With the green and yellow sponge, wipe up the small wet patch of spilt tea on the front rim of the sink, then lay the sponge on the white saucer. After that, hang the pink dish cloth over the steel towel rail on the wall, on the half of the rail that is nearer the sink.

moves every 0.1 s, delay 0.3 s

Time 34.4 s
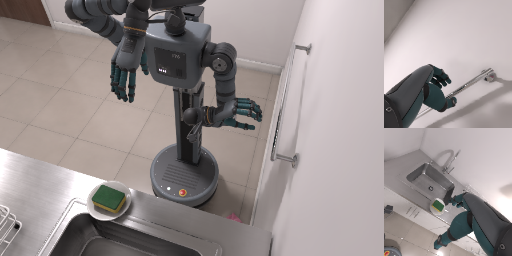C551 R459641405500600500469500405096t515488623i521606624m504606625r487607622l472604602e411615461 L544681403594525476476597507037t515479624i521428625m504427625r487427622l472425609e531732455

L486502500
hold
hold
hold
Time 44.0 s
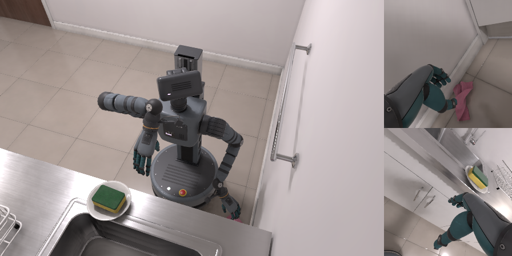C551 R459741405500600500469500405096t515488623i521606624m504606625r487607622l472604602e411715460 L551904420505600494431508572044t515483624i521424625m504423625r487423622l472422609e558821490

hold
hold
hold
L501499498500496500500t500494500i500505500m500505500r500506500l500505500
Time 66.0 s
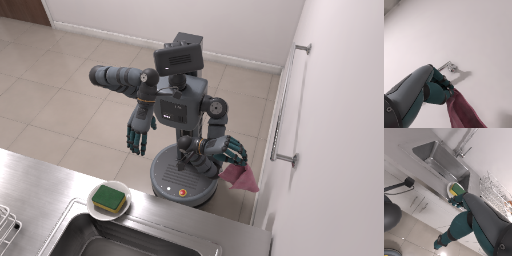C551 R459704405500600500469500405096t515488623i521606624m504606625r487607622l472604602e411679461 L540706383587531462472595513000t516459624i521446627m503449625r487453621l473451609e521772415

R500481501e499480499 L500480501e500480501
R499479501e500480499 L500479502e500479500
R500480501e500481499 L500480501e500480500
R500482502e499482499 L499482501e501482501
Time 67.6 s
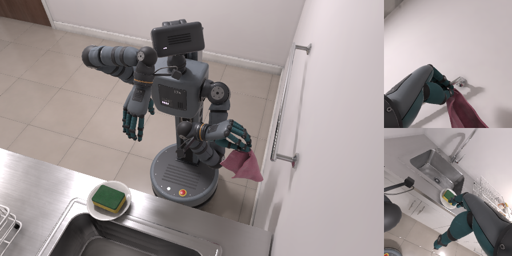C551 R459686405500600500469500405096t515488623i521606624m504606625r487607622l472604602e411659461 L540687383587531462472595513000t516459624i521446627m503449625r487453621l472451609e522753416

hold
hold
hold
hold
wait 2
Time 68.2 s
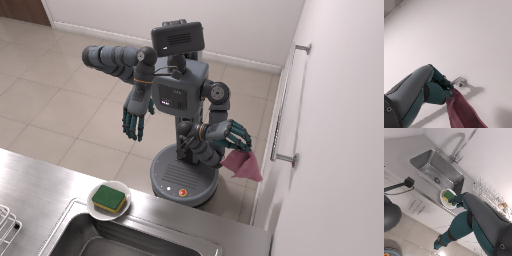C551 R459686405500600500469500405096t515488623i521606624m504606625r487607622l472604602e411659461 L540687383587531462472595513000t516459624i521446627m503449625r487453621l472451609e522753416

hold
hold
L500488499
L501474495500499500500
L501462492500498500500e493466479
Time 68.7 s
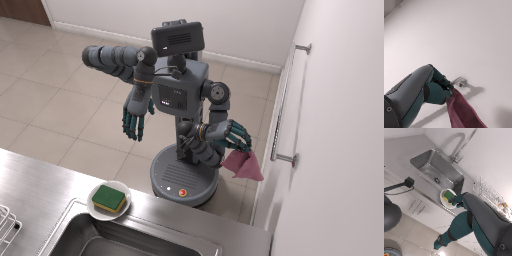C551 R459686405500600500469500405096t515488623i521606624m504606625r487607622l472604602e411659461 L540687383587531462472595513000t516459624i521446627m503449625r487453621l473451609e522753416

L501453490499498500500e499456476
L503449490499498500500e498452478
L505448491e495453483
L506448493500499500500
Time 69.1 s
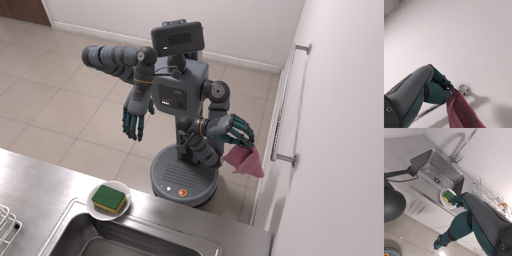C551 R459686405500600500469500405096t515488623i521606624m504606625r487607622l472604602e411659461 L541675380588531464471595512000t516459624i521446627m503449625r487453621l473451609e519745410

L508448494
L512449496499499499500
L515450499
L518450501
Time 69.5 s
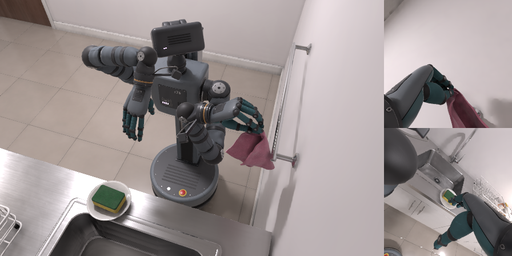C551 R459686405500600500469500405096t515488623i521606624m504606625r487607622l472604602e411659461 L544649375589532466470595512000t516459624i521446627m503449625r487453621l473451609e516718402

L519452503499500499500
L522455507499499499500
L525459513
L528472523500499499500
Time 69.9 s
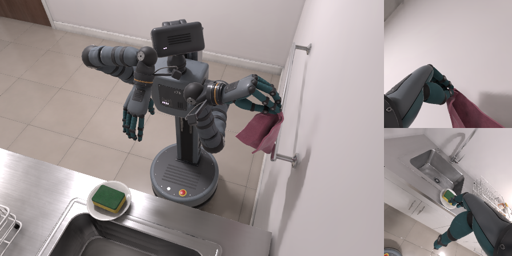C551 R459686405500600500469500405096t515488623i521606624m504606625r487607622l472604602e411659461 L550630374589532467470595511000t516459624i521446627m503449625r487453621l473451609e516703402

L530485532
L529495537499499498500
L527502538499498498500
L523512534
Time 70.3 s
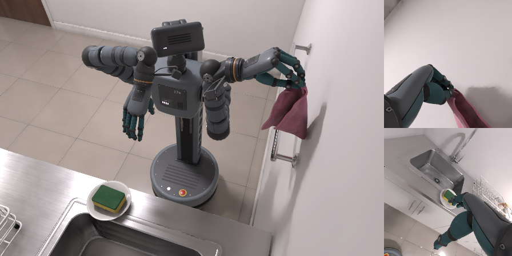C551 R459686405500600500469500405096t515488623i521606624m504606625r487607622l472604602e411659461 L562616381590531469470595511000t516459624i521446627m503449625r487453621l473451609e520688405

L518520527
L511526516500499500500
L504530507
L500532503
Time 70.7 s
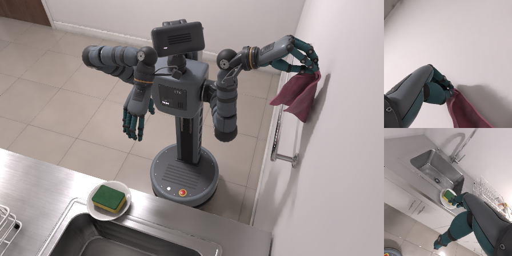C551 R459686405500600500469500405096t515488623i521606624m504606625r487607622l472604602e411659461 L574618396591530470472596509000t516459624i521446627m503449625r487453621l472451609e526690404

L499531502
L499526502
L499520502
R499500502 L499511502
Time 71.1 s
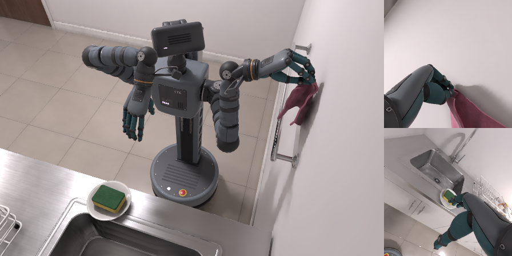C551 R459686405500600500469500405096t515488623i521606624m504606625r487607622l472604602e411659461 L576632399591529470472596509000t516459624i521446627m503449625r487453621l472451609e529702401

hold
L499500501
hold
hold
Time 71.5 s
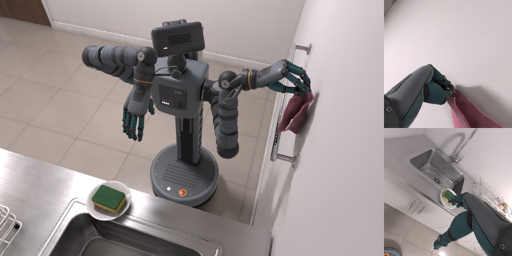C551 R459686405500600500469500405096t515488623i521606624m504606625r487607622l472604602e411659461 L576639399591529471472596509000t516459624i521446627m503449625r487453621l473451609e529711401

hold
hold
hold
hold
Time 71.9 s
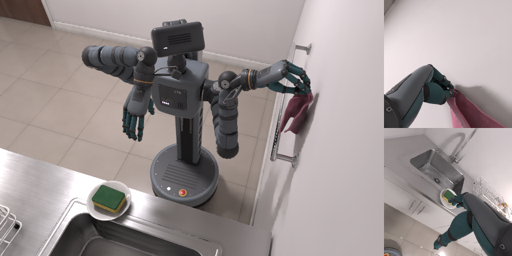C551 R459686405500600500469500405096t515488623i521606624m504606625r487607622l472604602e411659461 L576639399591530471472596509000t516459624i521446627m503449625r487453621l473451609e529711401

hold
hold
hold
hold
hold
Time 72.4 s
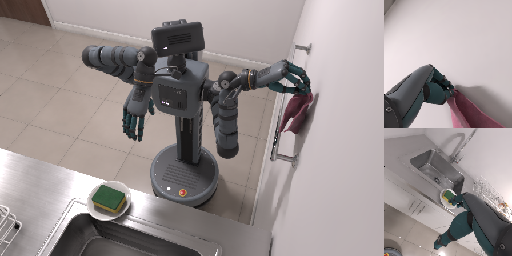C551 R459686405500600500469500405096t515488623i521606624m504606625r487607622l472604602e411659461 L576639399591530471472596509000t516459624i521446627m503449625r487453621l472451609e529711401

hold
L499509502
L499519502
L497524502
L493524504
L482518507
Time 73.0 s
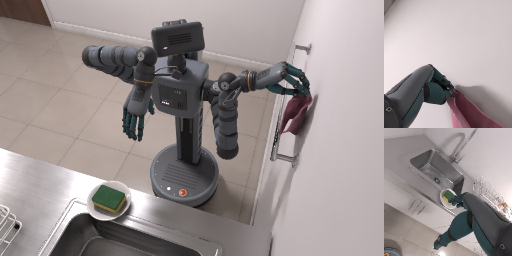C551 R459686405500600500469500405096t515488623i521606624m504606625r487607622l472604602e411659461 L576642399591530471472596509000t516459624i521446627m503449625r487453621l473451609e529712401

L471511511500499500500
L466511512
L466515512500498500500e485511503
L468519511500497501500e488515504
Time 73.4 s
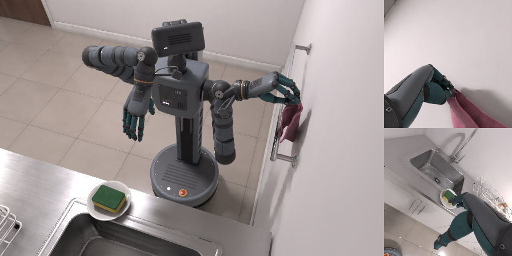C551 R459686405500600500469500405096t515488623i521606624m504606625r487607622l472604602e411659461 L570651400591529471472596509000t516459624i521446627m503449625r487453621l472451609e528722402

L471523510500497501500
L475527509500497501500
L479531508
L484534506501498502500
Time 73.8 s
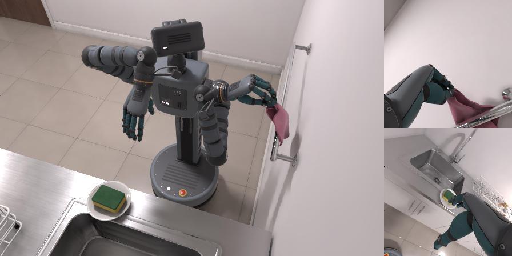C551 R459686405500600500469500405096t515488623i521606624m504606625r487607622l472604602e411659461 L556659405592529474472596508000t516459624i521446627m503449625r487453621l472451609e521727403

L490535504501497502500
L497535501500497502500e514530515
L504534499500497502500e513532519
L510531498e509533523
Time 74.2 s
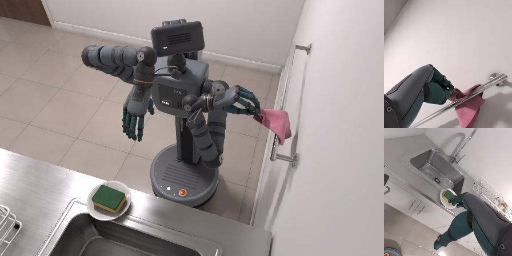C551 R459686405500600500469500405096t515488623i521606624m504606625r487607622l472604602e411659461 L547675408592531477470595507000t516459624i521447627m503449625r487453621l472451609e519742409

L513527497501499501500e514528523
L517522496
L519518495
L518514495
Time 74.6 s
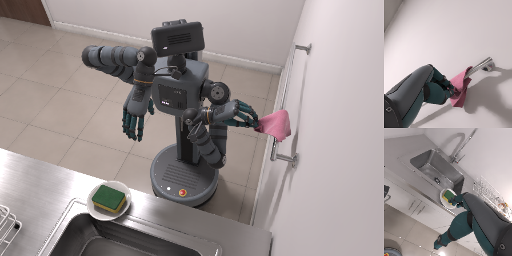C551 R459686405500600500469500405096t515488623i521606624m504606625r487607622l472604602e411659461 L551689407593532480469595507000t516459624i521447627m503449625r487453621l473451609e525756418

L515511496
L508506498500499500500
hold
hold
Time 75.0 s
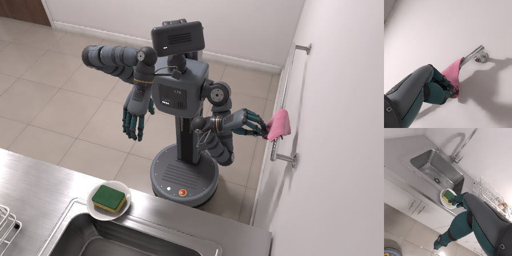C551 R459686405500600500469500405096t515488623i521606624m504606625r487607622l472604602e411659461 L559696404593532480468595507000t516459624i521447627m503449625r487453621l473451609e535762426

hold
hold
hold
L500500502
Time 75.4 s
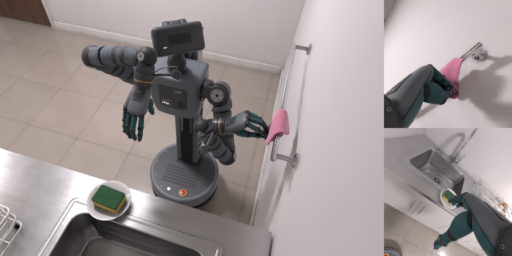C551 R459686405500600500469500405096t515488623i521606624m504606625r487607622l472604602e411659461 L559696404593532481468595506000t516459624i521447627m503449625r487453621l472451609e535762426

L499500502
hold
hold
hold
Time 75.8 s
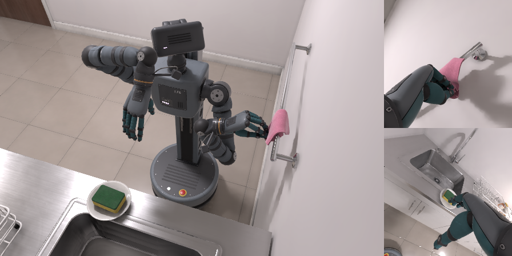C551 R459686405500600500469500405096t515488623i521606624m504606625r487607622l472604602e411659461 L559697404593532481468595506000t516459624i521447627m503449625r487453621l472451609e535762426

hold
hold
L494489504
L488478505
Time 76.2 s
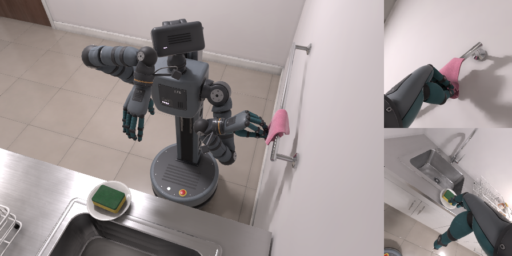C551 R459686405500600500469500405096t515488623i521606624m504606625r487607622l472604602e411659461 L559697404593532481468595507000t516459624i521447627m503449625r487453621l472451609e535762426

L485471506e478476473
L487467506500501500500e478471473
L492463505500502499500e480468475
L498461503e484467477
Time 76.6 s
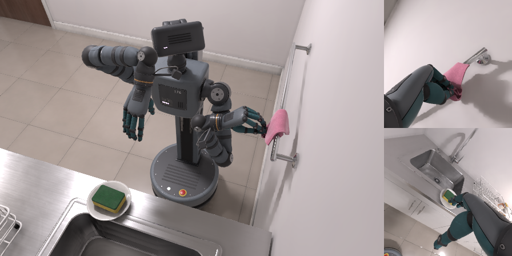C551 R459686405500600500469500405096t515488623i521606624m504606625r487607622l472604602e411659461 L555689405593533481468595507000t516459624i521447627m503449625r487453621l473451609e529756418

L504462500499502499500e490467480
L509463498499502499500
L515466497
L520472496
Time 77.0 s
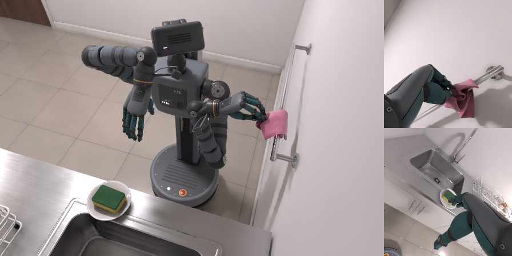C551 R459686405500600500469500405096t515488623i521606624m504606625r487607622l472604602e411659461 L554672406592532479469595507000t516459624i521447627m503449625r487453621l472451609e521740408

L522481495
L520491495
L510502498
L499509501
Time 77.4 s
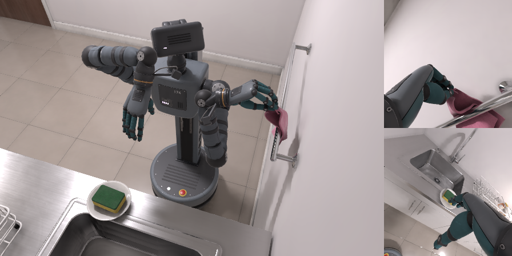C551 R459686405500600500469500405096t515488623i521606624m504606625r487607622l472604602e411659461 L561661404592532478469595507000t516459624i521447627m503449625r487453621l472451609e521731404

L488514505
L480517507
L480520508500499500500e496518508
L483524507500498501500
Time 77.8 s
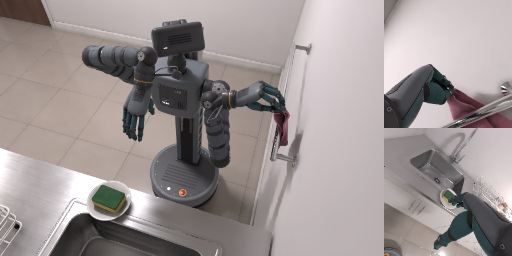C551 R459686405500600500469500405096t515488623i521606624m504606625r487607622l472604602e411659461 L564663403592531478469595507000t516459624i521447627m503449625r487453621l473451609e524732404

L488526505500497501500
L493527503
L499527501500499501500
L504525500
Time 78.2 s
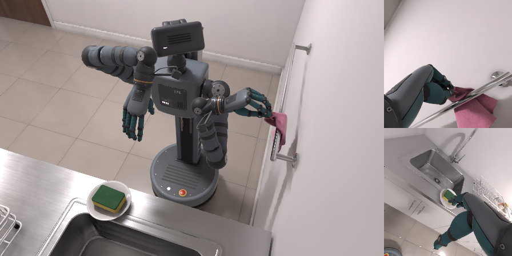C551 R459686405500600500469500405096t515488623i521606624m504606625r487607622l472604602e411659461 L556674405593532480469595506000t516459624i521447627m503449625r487453621l472451609e522743409

L508521499
L509516498e516514512
L506508499
L502502501
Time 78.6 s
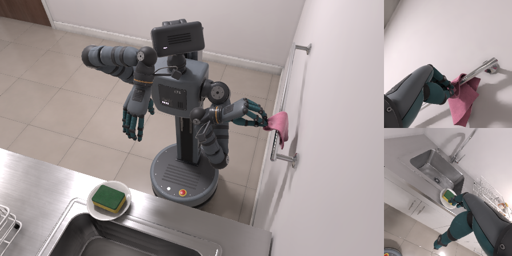C551 R459686405500600500469500405096t515488623i521606624m504606625r487607622l472604602e411659461 L557685405593532481469595506000t516459624i521447627m503449625r487453621l472451609e527754416

hold
hold
hold
hold
